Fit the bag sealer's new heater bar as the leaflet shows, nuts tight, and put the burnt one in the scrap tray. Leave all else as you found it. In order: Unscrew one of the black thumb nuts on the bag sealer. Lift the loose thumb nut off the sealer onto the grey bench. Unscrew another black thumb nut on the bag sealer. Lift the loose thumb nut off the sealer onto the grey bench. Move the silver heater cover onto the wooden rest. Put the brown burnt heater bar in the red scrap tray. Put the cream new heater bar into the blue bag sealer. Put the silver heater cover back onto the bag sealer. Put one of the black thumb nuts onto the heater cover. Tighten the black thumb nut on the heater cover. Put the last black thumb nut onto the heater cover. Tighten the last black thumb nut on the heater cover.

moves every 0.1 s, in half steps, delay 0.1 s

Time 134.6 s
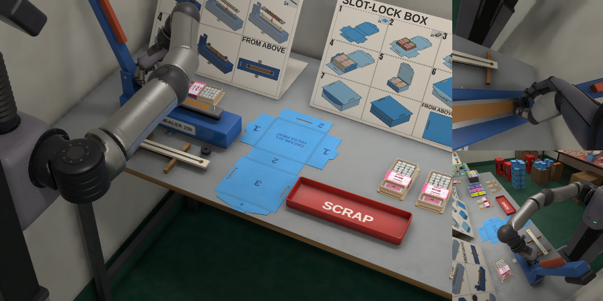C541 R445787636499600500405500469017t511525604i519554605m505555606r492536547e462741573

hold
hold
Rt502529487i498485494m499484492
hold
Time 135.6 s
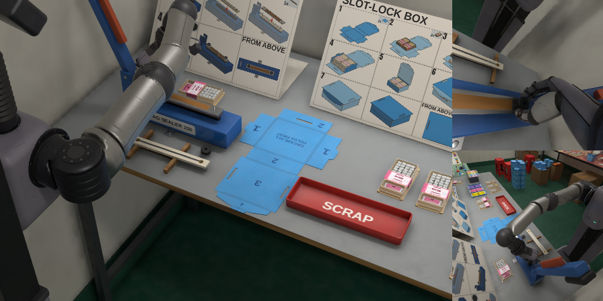C541 R445786637499600500409499459023t511521604i520556605m506557606r492536547e454742577

Rt501493500i500507500m500505500r500499504
Rt501495500i500504500
Rt501498500r500499504
Rt501500500r500499504
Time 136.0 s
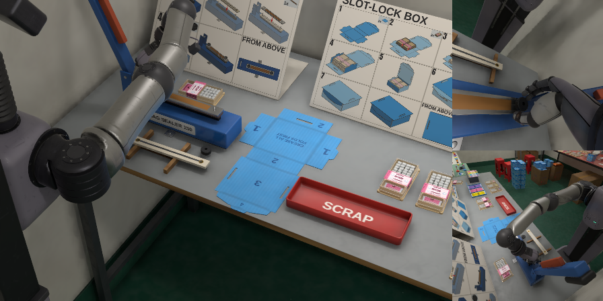C541 R445786637500600500409499459034t512516604i520562605m506562606r492535551e454742577

R498498499501504498500r500499504
R498498499501524498500
R501498498501546498500
R502496496500568500500e594490443
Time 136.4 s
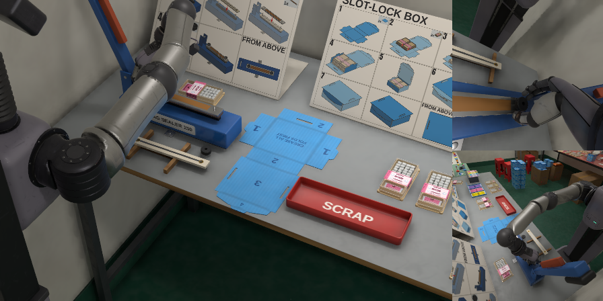C541 R445786637501600500405501469034t512516604i520562605m506563606r492534555e459740574

R502494496501580503500
R498494499501590503500
R498494499502596501500
R496496498500602500500
